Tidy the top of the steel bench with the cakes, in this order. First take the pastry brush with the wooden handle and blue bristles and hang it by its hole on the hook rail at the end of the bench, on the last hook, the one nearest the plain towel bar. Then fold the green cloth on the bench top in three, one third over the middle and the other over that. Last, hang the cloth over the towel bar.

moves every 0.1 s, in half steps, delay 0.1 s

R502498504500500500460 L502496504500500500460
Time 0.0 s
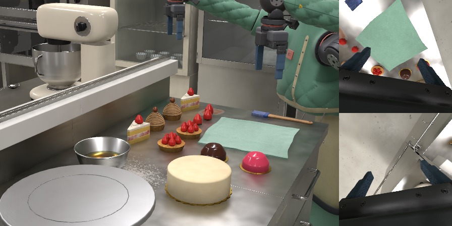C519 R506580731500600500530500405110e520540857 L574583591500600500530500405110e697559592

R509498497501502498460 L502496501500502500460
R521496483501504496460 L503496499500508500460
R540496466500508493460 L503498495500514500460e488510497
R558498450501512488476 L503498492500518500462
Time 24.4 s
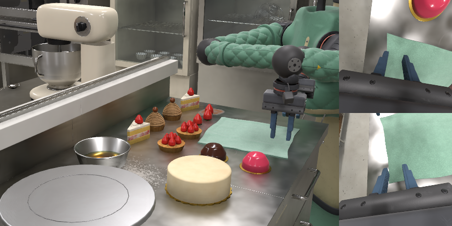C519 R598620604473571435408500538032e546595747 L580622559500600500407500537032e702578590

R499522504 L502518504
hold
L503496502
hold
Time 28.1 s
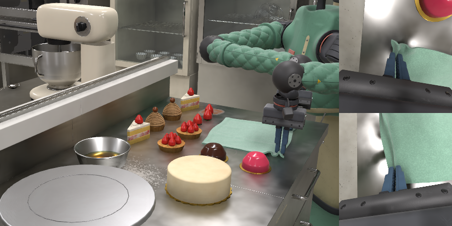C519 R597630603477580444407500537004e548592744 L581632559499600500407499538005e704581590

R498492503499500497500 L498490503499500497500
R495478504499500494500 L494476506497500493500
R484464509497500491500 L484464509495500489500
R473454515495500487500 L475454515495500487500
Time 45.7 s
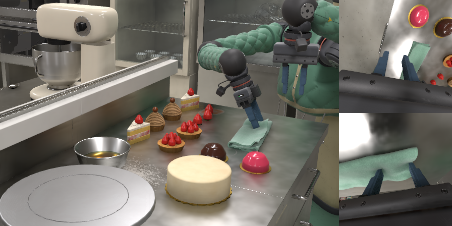C519 R575629611543589483535500594054e547597746 L583586552503600499407503536032e696570590

R502500501500500500494
hold
R502500504500500500494
hold
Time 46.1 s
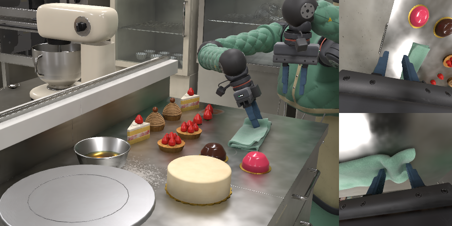C519 R575629611543589484535500594042e547597746 L583586552503600499407503536032e696570590

R502500504500500500494
hold
R502500504500500500494
hold
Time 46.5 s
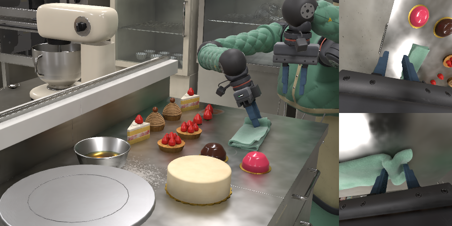C519 R575629611543589483535500594031e547597746 L583586552503600499407503536032e696570590

R502500501500500500494
hold
R502502504502500501494
hold
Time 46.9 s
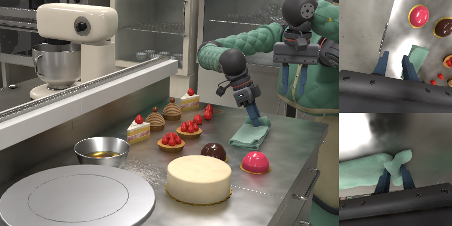C519 R575629611543589483535500594020e547597746 L583586552503600499407503536032e696570590

R503500502500500500494
hold
R502502504500500500494
hold
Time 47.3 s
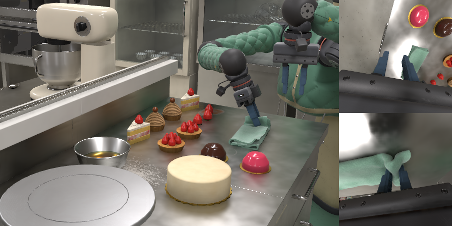C519 R575629611543589483535501594015e547597746 L583586552503600499407503536032e696570590

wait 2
R502502504502500501495
hold
R502502501500500500504
hold
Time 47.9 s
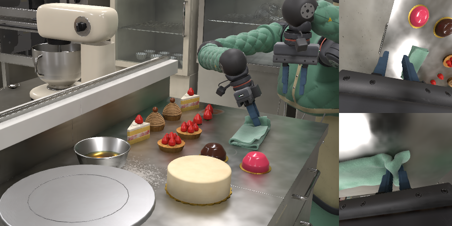C519 R575629611543589484535501594014e547597746 L583586552503600499407503536032e696570590

hold
R502484504
R502464504e514478483
R502438504
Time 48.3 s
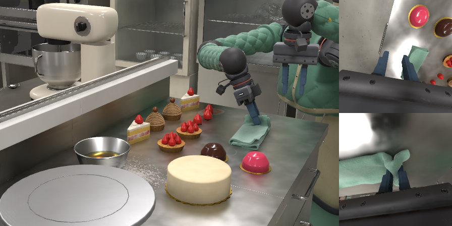C519 R575627611543589484535501594013e547597746 L583586552503600499407503536032e696570590

R502416504
R504406512500502500500
R504406522e506452494
R506406538497504501500
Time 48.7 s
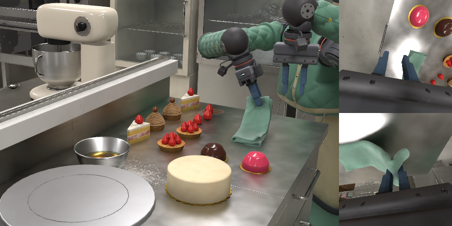C519 R575610612542589483536501593013e547588746 L583586552503600499407503536032e696570590

R510414557496504502500
R512422576494506501500
R514430587494506501500e456486557
R513434595494506501500e455484564
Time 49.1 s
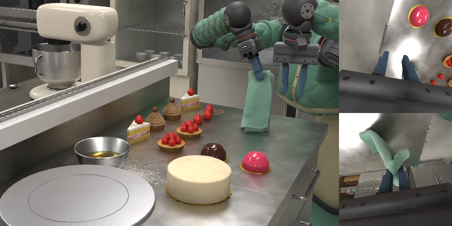C519 R577592625540589478539505592013e539580756 L583586552503600499407503536032e696570590

R510440596494506501500e457486567
R495452600494506501500e456496572
R479466606494504501500e454508582
R460486606494502501500e455520588
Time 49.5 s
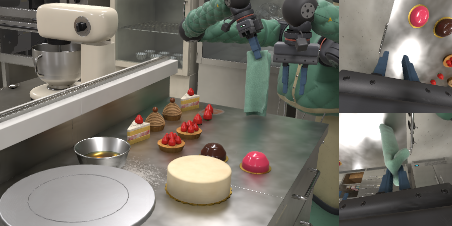C519 R577581647537589472543510590013e527576774 L583586552503600499407503536032e696570590

R447500604496502502500e458530590
R439506604496502502500e463532591
R441508602496500502500e467532596
R442512601494500501500e471538596
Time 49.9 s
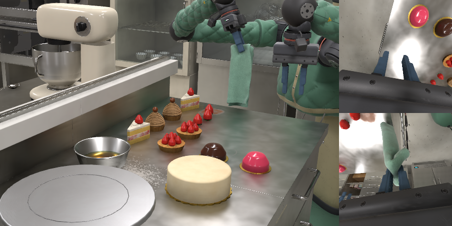C519 R565581669535588469544514589013e517580797 L583586552503600499407504536032e696570590

R441510602493500503500e475536601
R441510602495500504500
R439512601496500502500
R437508597496500502500
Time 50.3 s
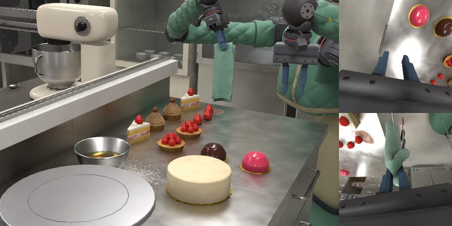C519 R552584691534587465544519588013e511586821 L583586552503600499407503536032e696571590

R436510592495500504500e496528592
R428514584495500504500e499528587
R422514576496500502500e503528574
R419518559497500501500e504528551
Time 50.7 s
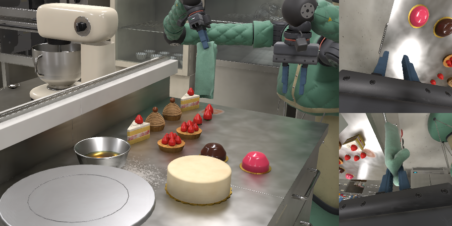C519 R536587710532587462543522587013e510593843 L583586552503600499407503536032e696570590

R413518547497500501500e504522544
R413520540497500501500
R411518539496500502500
R412518537
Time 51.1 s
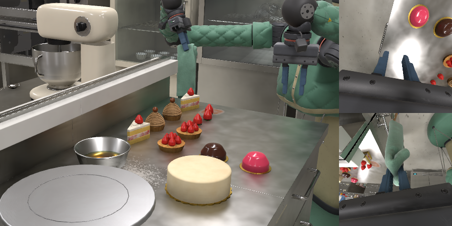C519 R517592720532586461543524587013e511597855 L583586552503600499407503536032e696571590

R413520536498502503500
R419520527
R424522519e501510498
R437524508499500502500e500506490
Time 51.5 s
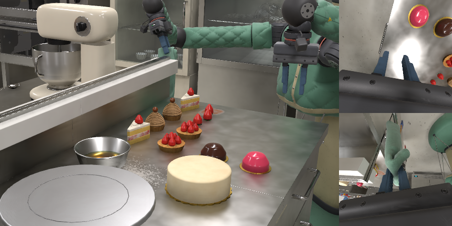C519 R498597727531586460543525587013e512601860 L583586552503600499407503536032e696571590

R440524503
R448524499
R452522496
R459520496
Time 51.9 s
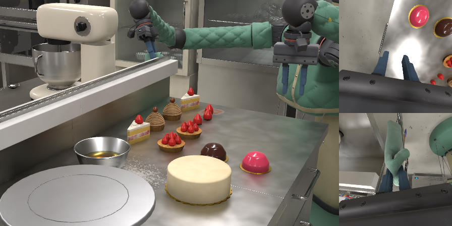C519 R485603727531586460543525587013e512602859 L583586552503600499407503536032e696571590

R471514497
R486506500
hold
R501496503
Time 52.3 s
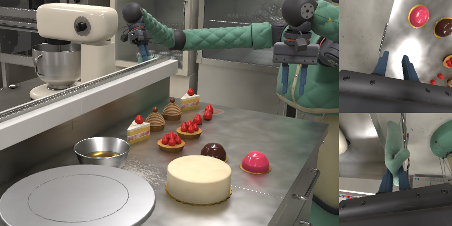C519 R479606726531586460543525587013e511603856 L583586552503600499407503536032e696571590

R501496503497500501500
hold
hold
hold
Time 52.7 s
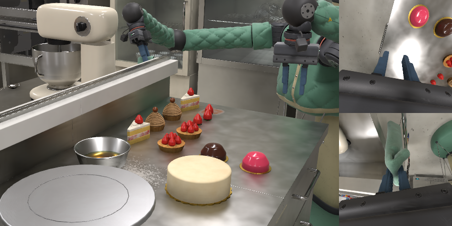C519 R479606726531586459543526587013e511603856 L583586552503600499407503536032e696571590

hold
R502496501
hold
hold
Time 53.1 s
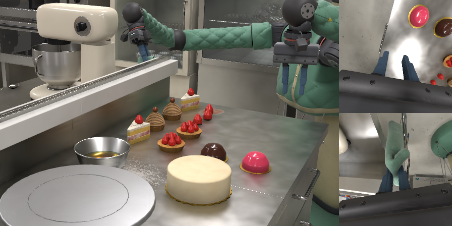C519 R479606726531586459543526587013e511603856 L583586552503600499407503536032e696571590

R499508497
R497522493
R497536493497500501500
R498546496496500502500e504526498
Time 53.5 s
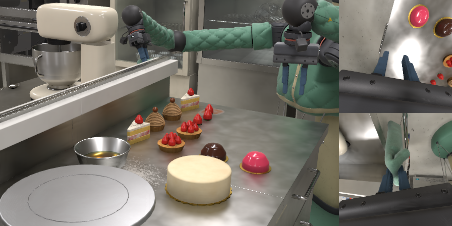C519 R478610725531586459542526587013e511605855 L583586552503600499407503536032e696571590

R500552500495502504500
R502554504495502504500
R502558504494500501500
R502554501494500501500
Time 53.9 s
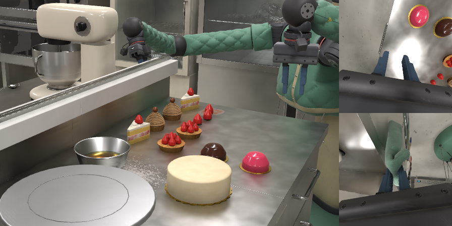C519 R478622724529585456542529586013e513611858 L583586552503600499407503536032e696571590

R502554501495500504500
R502556501495500504500e507534500
R501554503493500503500e506528502
R503554507493500503500e508532506
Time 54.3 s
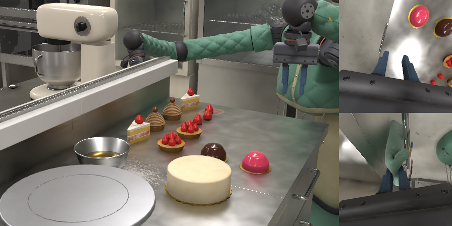C519 R478635724528584454542533585013e515619860 L583586552503600499407503536032e696571590

R507548512488502507500e515544517
R509544516481500511500e521552533
R510536524472500513504
R514530529469500513500
